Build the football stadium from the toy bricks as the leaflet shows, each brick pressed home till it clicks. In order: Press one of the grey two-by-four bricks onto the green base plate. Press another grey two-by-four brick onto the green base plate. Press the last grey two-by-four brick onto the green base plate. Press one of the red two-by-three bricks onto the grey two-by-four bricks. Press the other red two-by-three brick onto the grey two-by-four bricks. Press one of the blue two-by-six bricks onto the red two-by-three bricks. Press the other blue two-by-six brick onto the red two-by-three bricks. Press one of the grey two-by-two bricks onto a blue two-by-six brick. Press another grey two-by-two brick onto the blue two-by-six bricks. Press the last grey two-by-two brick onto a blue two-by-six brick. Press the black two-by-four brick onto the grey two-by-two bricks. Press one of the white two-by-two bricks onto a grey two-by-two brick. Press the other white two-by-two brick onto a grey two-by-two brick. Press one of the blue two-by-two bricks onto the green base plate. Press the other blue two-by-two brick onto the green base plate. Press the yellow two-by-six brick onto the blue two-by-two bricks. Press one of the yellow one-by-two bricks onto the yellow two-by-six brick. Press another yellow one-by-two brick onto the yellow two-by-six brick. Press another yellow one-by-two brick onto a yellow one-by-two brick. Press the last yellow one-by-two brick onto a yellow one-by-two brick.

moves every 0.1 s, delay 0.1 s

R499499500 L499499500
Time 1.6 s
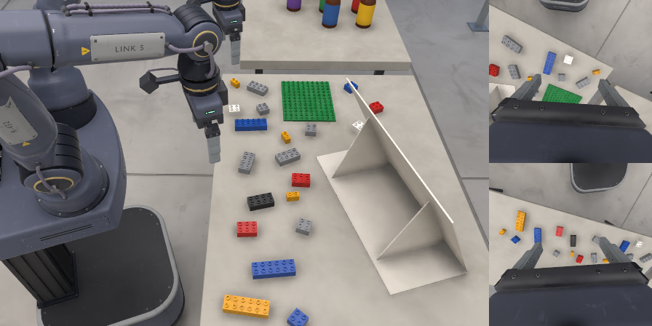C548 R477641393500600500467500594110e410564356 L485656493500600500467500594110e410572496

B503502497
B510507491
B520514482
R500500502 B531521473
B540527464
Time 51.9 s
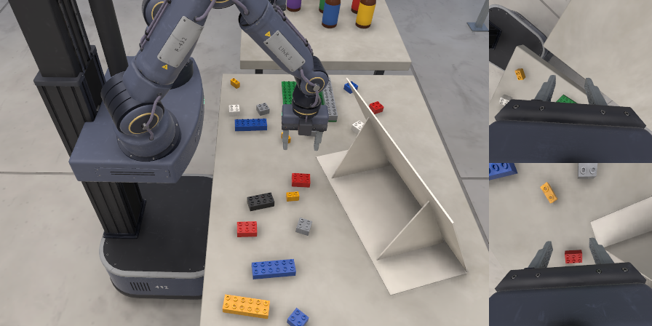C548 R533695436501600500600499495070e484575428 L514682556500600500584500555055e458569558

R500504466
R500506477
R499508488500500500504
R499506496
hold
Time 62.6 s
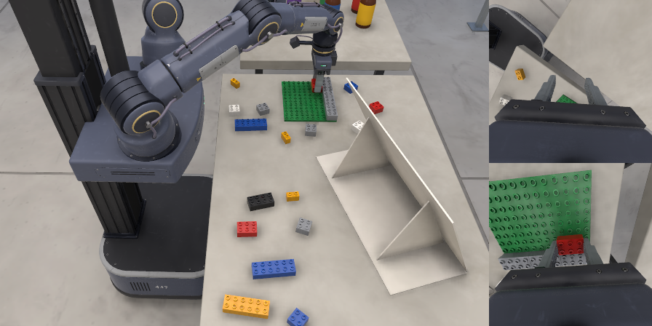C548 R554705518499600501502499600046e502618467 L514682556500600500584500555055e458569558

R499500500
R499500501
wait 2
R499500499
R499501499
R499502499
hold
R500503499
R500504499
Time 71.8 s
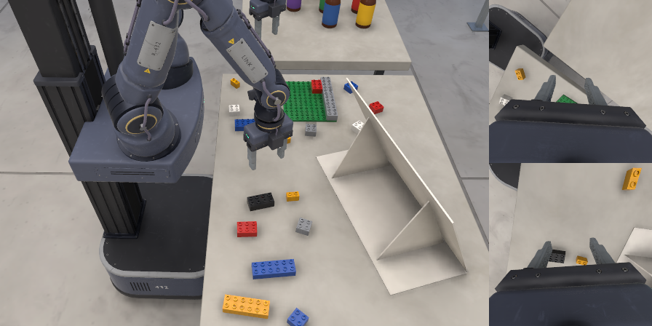C548 R509693423500600500589500545072e470568414 L514682556500600500584500555055e458569558

R485501455500514500500
R485501455499514500500
R487501457499514500500
R487502456500515500500
R487502458500515500500
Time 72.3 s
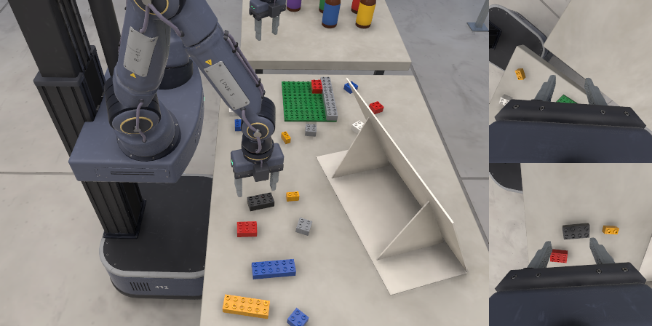C548 R502694400500600500598500521072e464567404 L514682556500600500584500555055e458569558

R488502462500513500500
R490502470499510500500
R493505480499506500500
R496508489
R498506495
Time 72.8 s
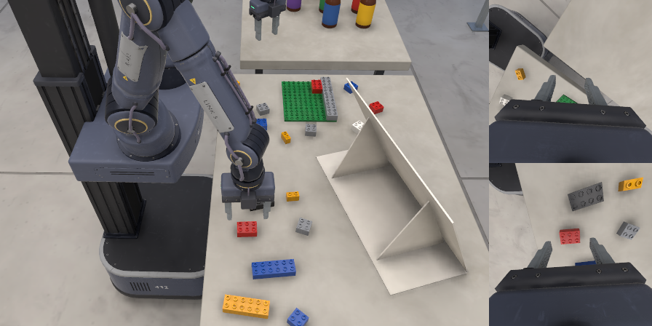C548 R497695385500600500600500503072e462568398 L514682556500600500584500555055e458569558

hold
hold
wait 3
R500500501
hold
hold
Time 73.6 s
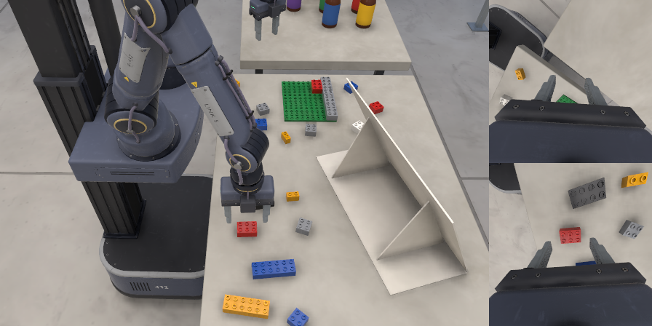C548 R497697383500600499600500503072e464569398 L514682556500600500584500555055e458569558

hold
R499503500
R499508500
R499513501501501500500
R499516501501501500494
R499517500
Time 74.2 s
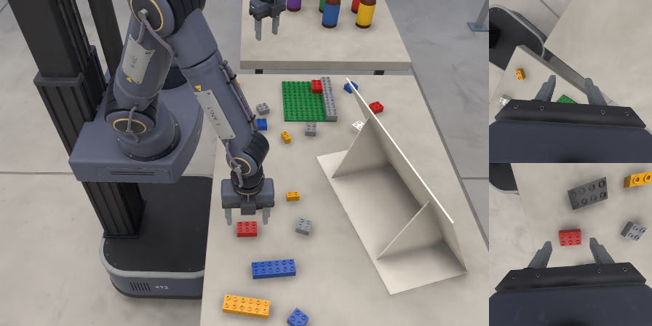C548 R497700384500600500600500503072e467571397 L514682556500600500584500555055e458569558

R499516500500500499491
R499512500
R498508500
R499503500
R499500500500500500500
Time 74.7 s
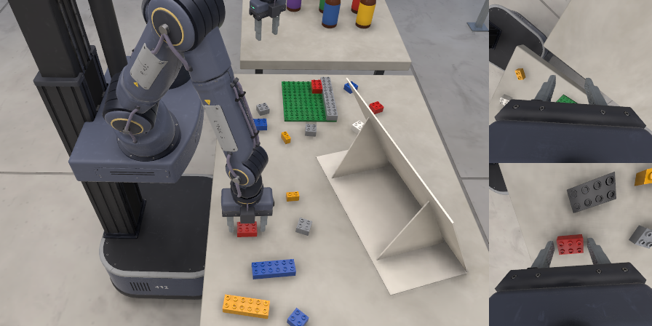C548 R497708384500600500600500503063e474575394 L514682556500600500584500555055e458569558

hold
R500499500500500500460
R500500500500500500460
R499500500500500500460
hold
R499499500500500500460
